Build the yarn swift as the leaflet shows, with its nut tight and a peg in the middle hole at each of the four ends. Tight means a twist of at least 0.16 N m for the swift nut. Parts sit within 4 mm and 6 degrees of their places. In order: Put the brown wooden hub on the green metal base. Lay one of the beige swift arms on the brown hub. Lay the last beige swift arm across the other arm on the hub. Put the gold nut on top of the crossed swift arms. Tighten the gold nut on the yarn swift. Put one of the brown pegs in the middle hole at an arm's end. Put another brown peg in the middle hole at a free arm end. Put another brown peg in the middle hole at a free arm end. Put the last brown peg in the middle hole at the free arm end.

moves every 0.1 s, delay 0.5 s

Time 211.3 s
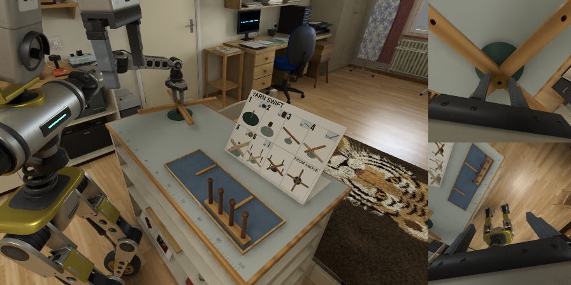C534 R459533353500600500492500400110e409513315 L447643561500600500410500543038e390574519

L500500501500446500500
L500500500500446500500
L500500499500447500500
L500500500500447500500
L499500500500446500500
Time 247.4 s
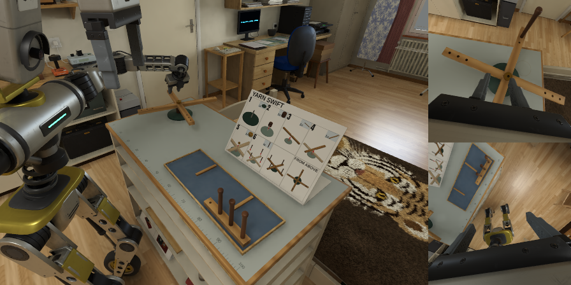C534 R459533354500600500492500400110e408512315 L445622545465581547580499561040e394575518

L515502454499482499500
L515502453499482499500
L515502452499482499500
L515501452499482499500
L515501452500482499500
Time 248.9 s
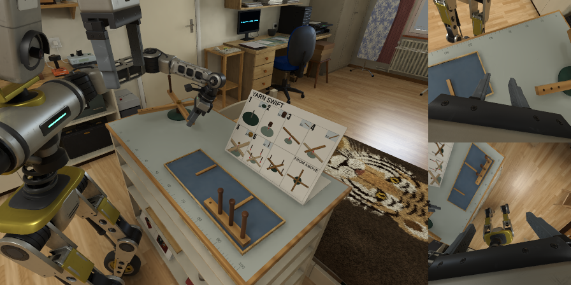C534 R459533354500600500492500400110e408511315 L472625466446584494488499599040e437567495

L517501454500482499500
L518502454500482499500
L518502454500482499500
L518502454500482498500e511498476
L517502454500482499500
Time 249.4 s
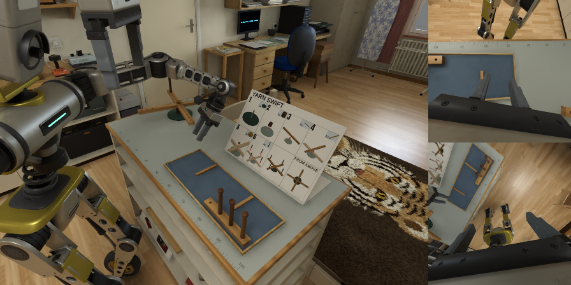C534 R459533353500600500492500400110e408511315 L482626439452585477456499590040e446568483

L517501455501483499500
L518503455501483499500
L519503454500482499500
L517505456500483499500
L513508461501486499500
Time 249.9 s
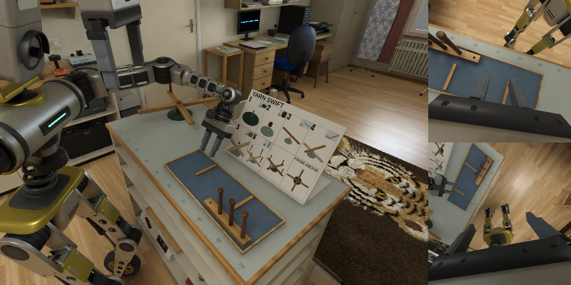C534 R459533354500600500492500400110e408511315 L492627413464586463428500569040e452569470

L508511471500491499500
L502512483500495499500
L499509493
hold
hold
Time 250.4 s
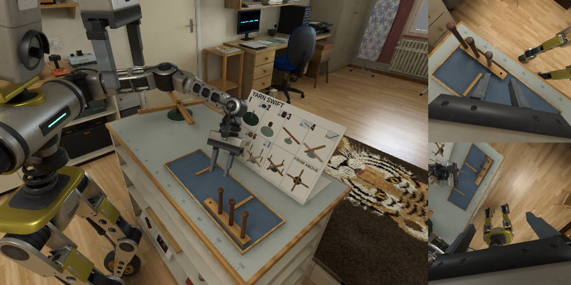C534 R459533353500600500492500400110e408511315 L502629388478586455410499543040e456571453

hold
L500500500
hold
hold
L500503499
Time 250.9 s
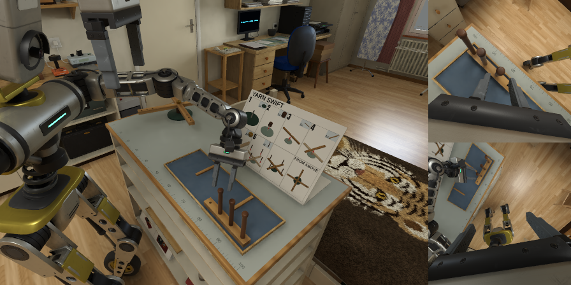C534 R459533354500600500492500400110e408511315 L503633382482587454407500537040e456573450

L500508496
L498516492499500500500
L496522489
L496523488
L495522488
L496517491
L498510494
L499505498
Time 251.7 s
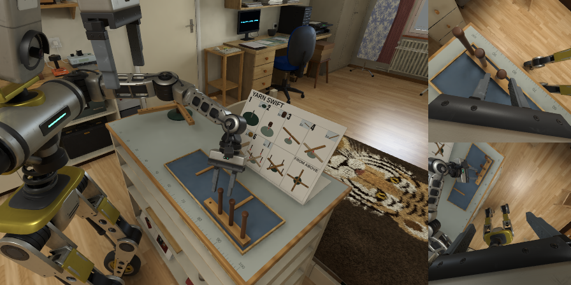C534 R459533354500600500492500400110e408511315 L502639378482586453407500537040e457577447

hold
hold
hold
L501499500500500500460
hold
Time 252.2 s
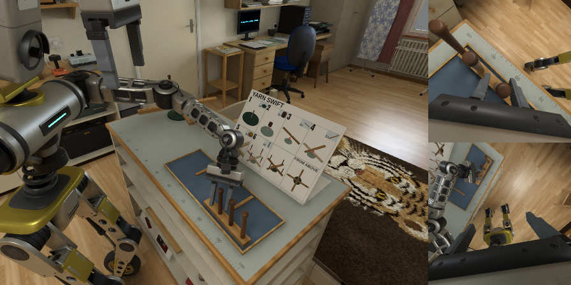C534 R459533353500600500492500400110e408511315 L501647374482586453407500537040e456581444

hold
hold
hold
hold
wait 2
L499494500
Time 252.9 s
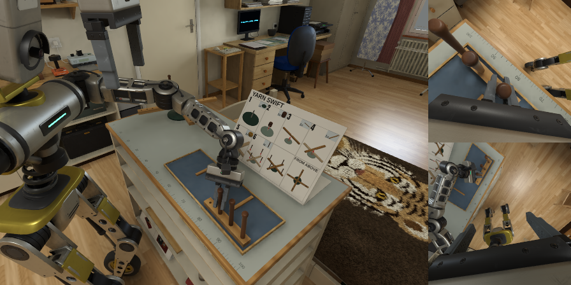C534 R459533354500600500492500400110e408511315 L501647374482586453407500537014e456581444

L499485500
L500472501
L500464504
L497466515500498501500
L493474528500495501500
L491485540500493500500
L490493548500492500500
L489497551500491501500e483488551
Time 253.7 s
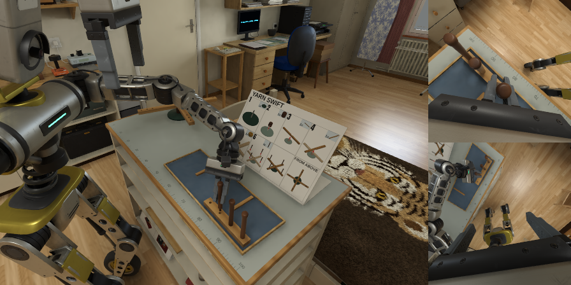C534 R459533353500600500492500400110e408511315 L501636375482586453407501537014e457574447

L488497552500491501500
L488496551500491501500
L489497551500491500500
L489498551501491500500
L488499552501491501500
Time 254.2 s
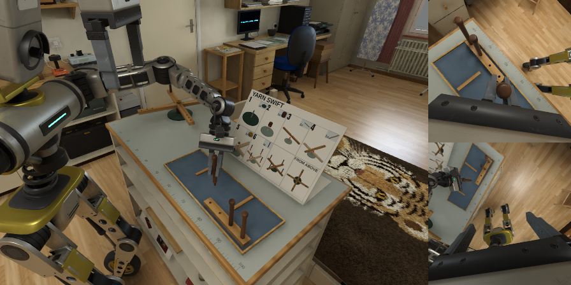C534 R459533354500600500492500400110e408512315 L496628397489586451403500523014e450565473

L488498553500491501500
L487498553500491500500
L487498552501492500500
L488497551500492501500
L489497550500491501500
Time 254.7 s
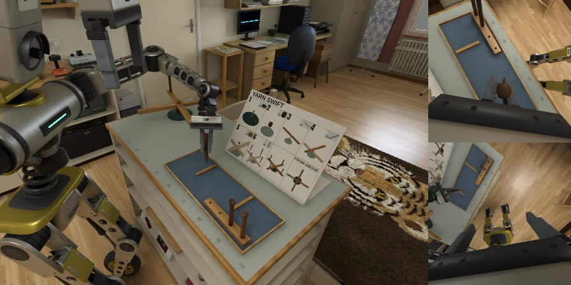C534 R459533353500600500492500400110e408512315 L488626426498587450400500505014e434564497

L489497550501491500500
L488498551501491500500
L487500552500491500500
L488500553500491500500
L489499553500491500500
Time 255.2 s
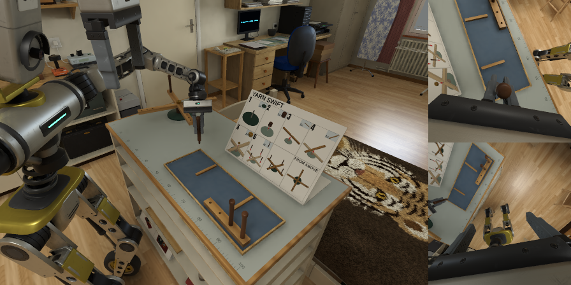C534 R459533353500600500492500400110e408512315 L481625455506586450401500488014e413568512

L489499552500491500500
L488499551501491501500
L488498551501491501500
L488498550500491500500
L490502542500492500500e489508500
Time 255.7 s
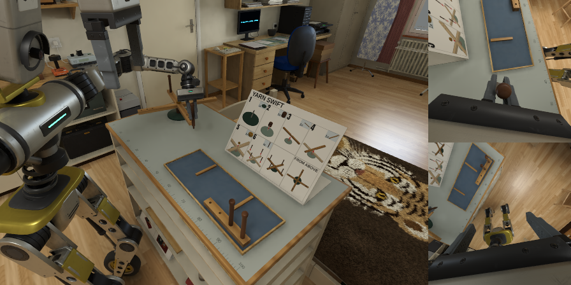C534 R459533354500600500492500400110e408512315 L474624484515586452404500471014e394575518

Re500499500 L493506532501494500500
L497510518501497500500
L499512507
L500509502
L500503500
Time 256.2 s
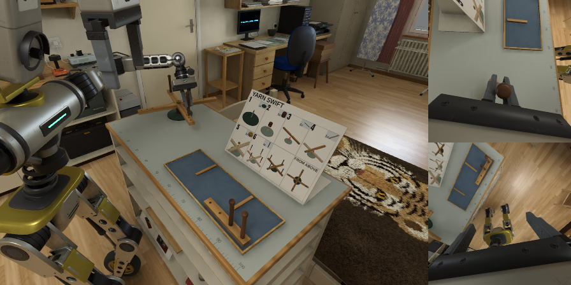C534 R459533354500600500492500400110e408512315 L467624511522586455411500455014e384579519

hold
hold
hold
hold
hold
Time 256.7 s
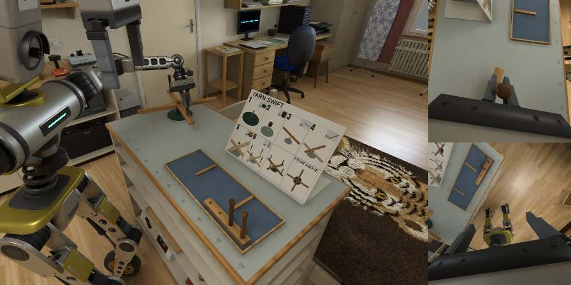C534 R459533354500600500492500400110e408512315 L466628516524587456412500452014e384579519

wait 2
L501501500
L502503501
L503504501
L502505501
L501505501
L500505500
L500505500
L500505500
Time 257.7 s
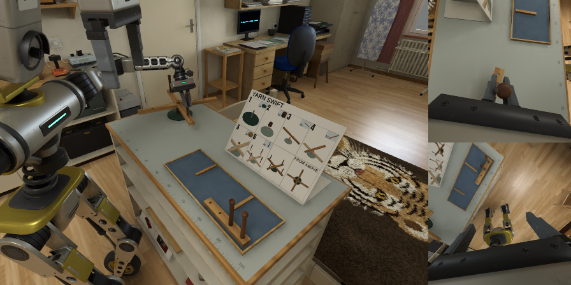C534 R459533354500600500492500400110e408512315 L466629516524587456412500453014e385578519

L500505500
L500505500
L501504500
L500504500
L500505500
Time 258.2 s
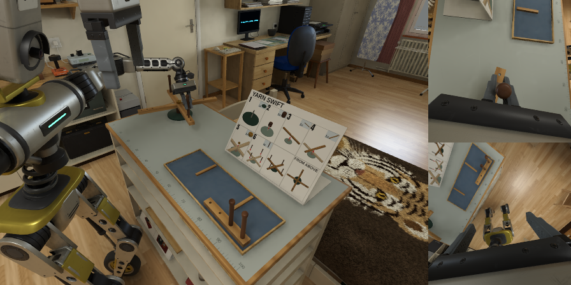C534 R459533354500600500492500400110e408512315 L467632516524587456412500452014e385578519

hold
hold
hold
L500500500500500500522
hold
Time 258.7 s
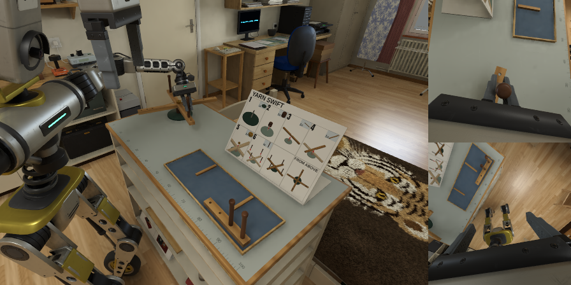C534 R459533353500600500492500400110e408512315 L467634516524587456412500453014e385578519

hold
hold
L499498501
L498493504e497505499
L495484508
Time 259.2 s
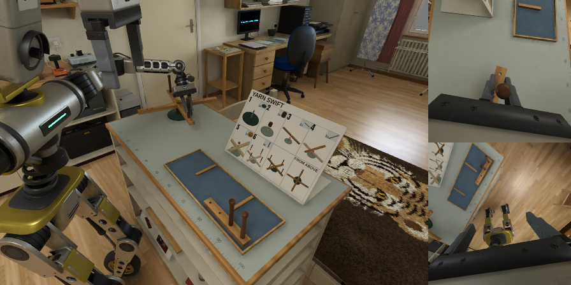C534 R459533353500600500492500400110e408512315 L467635516524587456412500452036e386578519

L492473514
L493469514
L495472509
L499479497500501500503
L505489481500503500500
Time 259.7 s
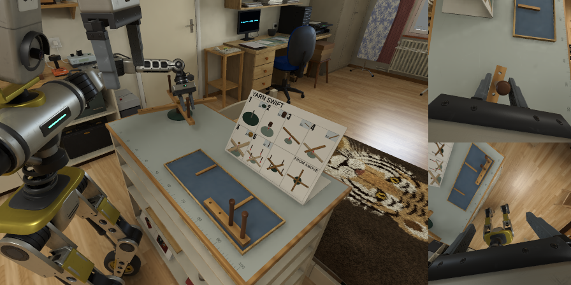C534 R459533354500600500492500400110e408512315 L466631518524587456412500452036e384579519

L510497466500504500500
L513502455500505500500
L515503450500505500500
L516503449499505500500
L516503449499505500504
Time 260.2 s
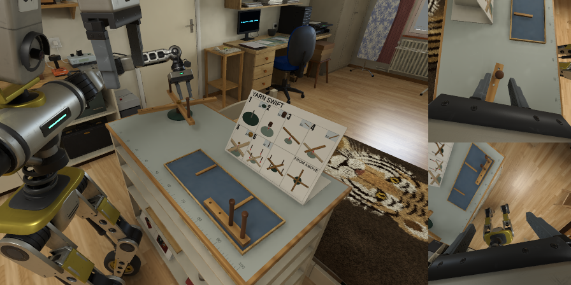C534 R459533354500600500492500400110e408512315 L464618518523587456411500454039e384579519

L515504450500505500500
L515504451500505500500e524488496
Re499497497 L514503451500505500497e526486494
L514503450500505500500e528486492
L515502451499504500500e531488489
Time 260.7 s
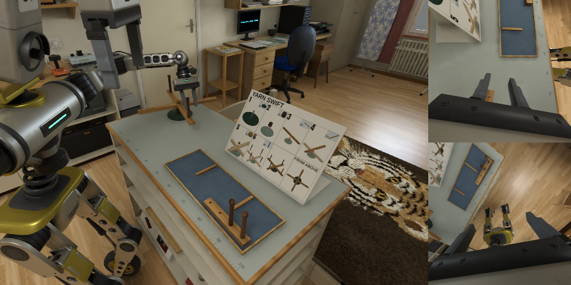C534 R459533354500600500492500400110e408512315 L473620491519587454407500463040e391576519

L515502451499505500500e532488487
L516503451500505499500e535488483
L516503450500505499500
L516502451500505500500
L515502451499505500500
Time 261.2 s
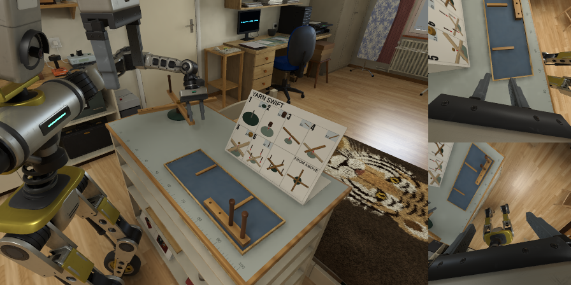C534 R459533353500600500492500400110e408512315 L482622464514587452404499471040e407569515

L514503451499504500500
L514502451500504499500
L515502450500505499500
L515502450500505500500
L515502452500505500500
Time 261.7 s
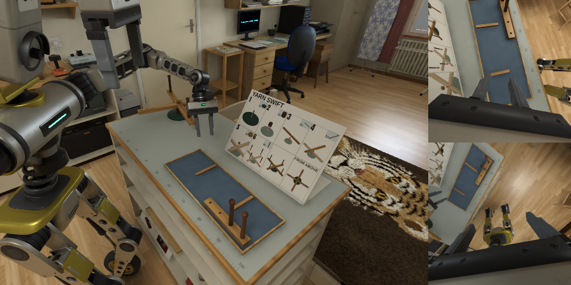C534 R459533354500600500492500400110e408512315 L491623436509587451402499481040e427563503

L515502452500505499500
L514502451499505499500
L514502450499504500500
L516502450500504500500
L515505452500504499500
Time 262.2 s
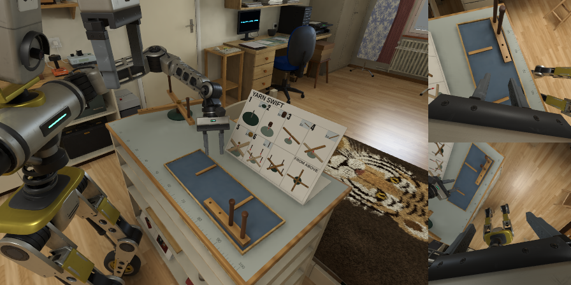C534 R459533353500600500492500400110e408512315 L499625409504587451400499491040e444563483

L512510457500504499500
L509513468
L505512481500501499500
L501509492
L500505498
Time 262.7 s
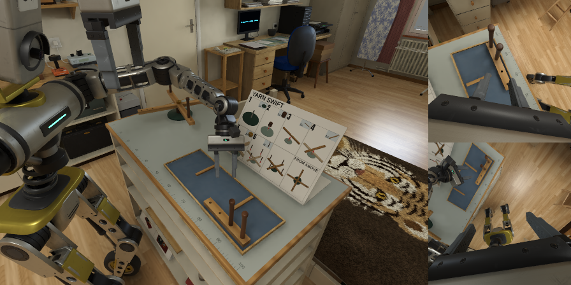C534 R459533353500600500492500400110e408512315 L508626381500587450400500500040e455567457

L500501500500500500500
hold
hold
hold
L500504498
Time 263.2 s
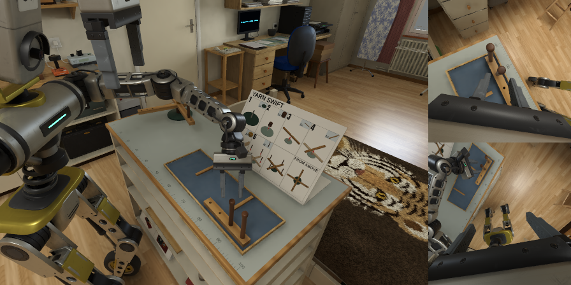C534 R459533354500600500492500400110e408512315 L510632371499587450400500502040e457572445

L500509495
L500517491
L500524487
L500526485
L500525486
L500518491
L500511495
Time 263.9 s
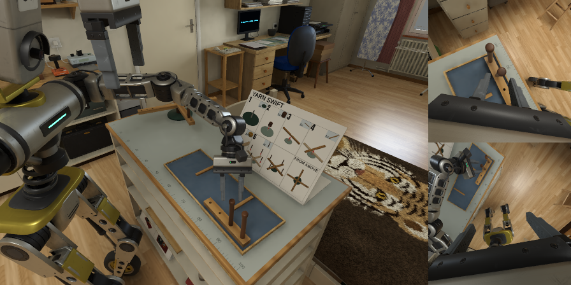C534 R459533354500600500492500400110e408512315 L510636369499587450400500502040e457575442

L500504498
hold
hold
hold
L500500500500500500460
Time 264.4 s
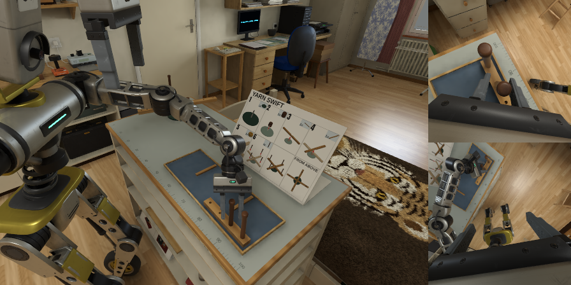C534 R459533353500600500492500400110e408512315 L510647363499587450400500502040e455583433

hold
hold
hold
hold
hold
L500496500
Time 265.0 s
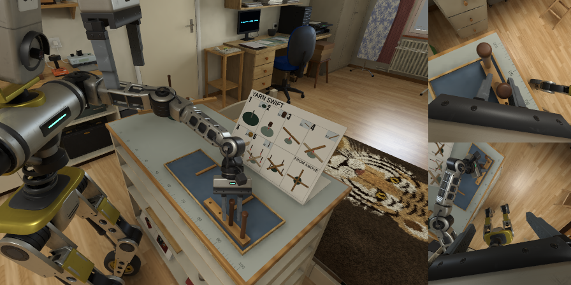C534 R459533354500600500492500400110e408512315 L510647363499587450400500502014e455583433

L500490500
L500480501
L499471500
L499464501
L500461501
L500463500
L500468499
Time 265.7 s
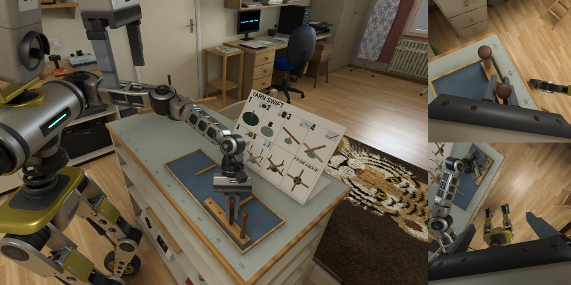C534 R459533353500600500492500400110e408512315 L510642363499587450400500502014e456580435

L500478499
L500487500
L500494500
L500498500
hold
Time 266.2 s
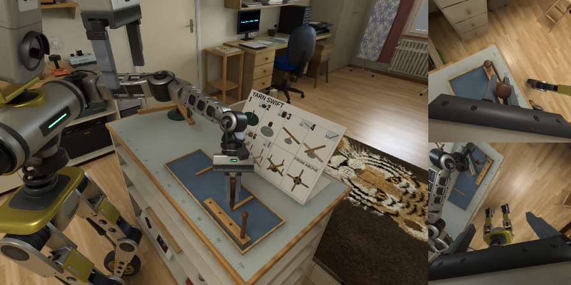C534 R459533353500600500492500400110e408512315 L510623363499587450400500502014e456569437

hold
hold
B500500505
B500500513
B500500523
L500500501 B500500532
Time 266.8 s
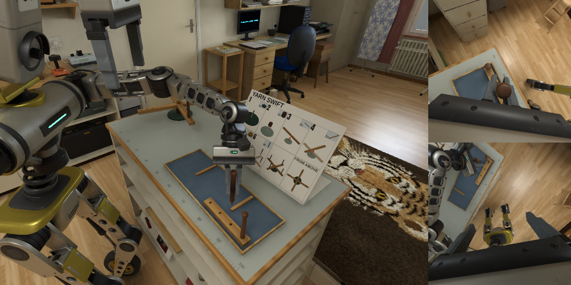C534 R459533353500600500492500400110e408512315 L510619363499587450400500502014e456567437

R500500501 B500500540
L500500501 B500500548
R500500501 L500500501 B500500555
B500500561
L500500501 B500500567
B500500572
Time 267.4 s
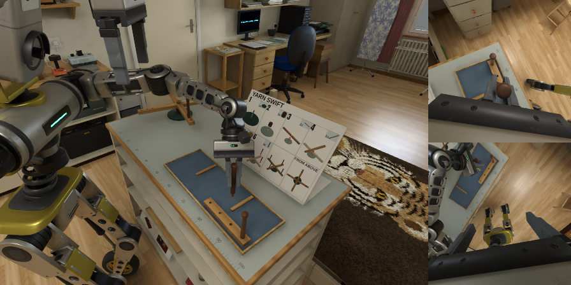C534 R462533361500600500500500400110e415512320 L512619375503587450400500494014e451567446

R500500501 B500500575
B500500577
L500500500 B500500579
B500500579
B500500578
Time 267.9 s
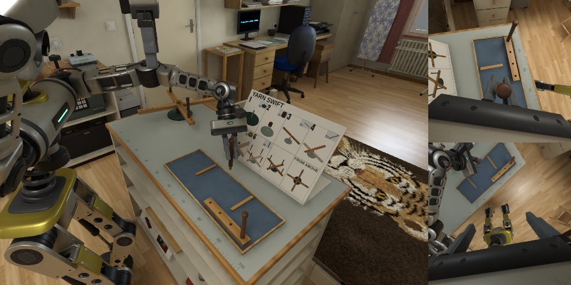C534 R466533385500600500523500403110e431512334 L511619410514587452404500471014e434567466

B500500576
B500500573
B500500568
B500500563
B500500557
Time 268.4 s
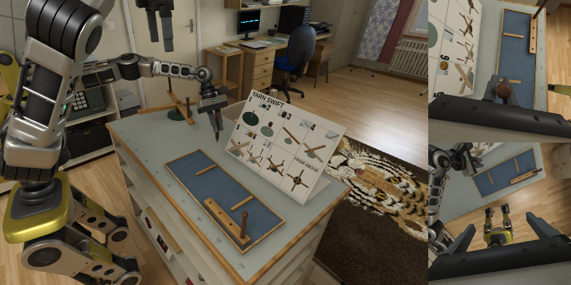C534 R463533415500600500551500414110e444512357 L499619453528587459417500444014e409567483

B500500551
B500500543
R501500499 L501500499 B500500534
B500500525
B500500517
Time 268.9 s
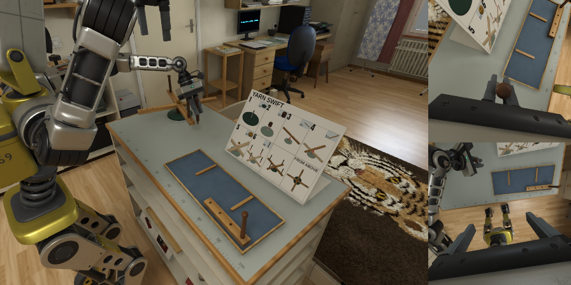C534 R452533440500600500572500431110e450512378 L477619486538587467435500424014e384567491

R500500499 L501500499 B500500508
hold
hold
hold
hold
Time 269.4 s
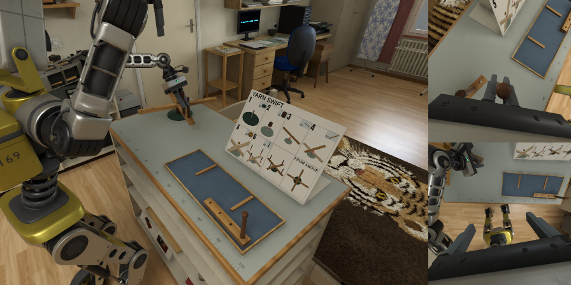C534 R445533452500600500581500441110e451512389 L463619500542587473446500416014e371567492

L495500504
L489501509
L478501517
L469501524
L463502529
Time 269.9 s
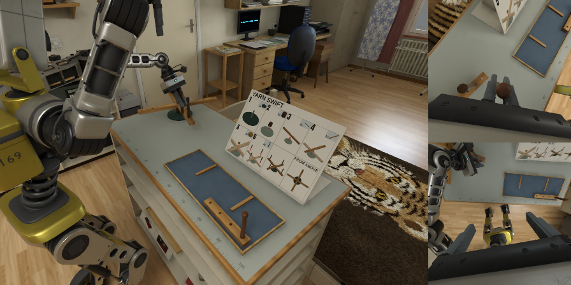C534 R445533452500600500581500442110e451512388 L463619501542587473447500415014e371567492

L461503531
L460503533
L459503534
L458503533500499500500
L458502532
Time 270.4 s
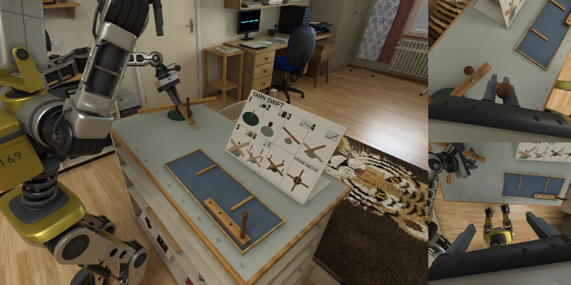C534 R444533452500600500581500442110e451512388 L451620509542587474447500415014e359567500

L458501532
L460502531
L466506526
L474510520
L485513511
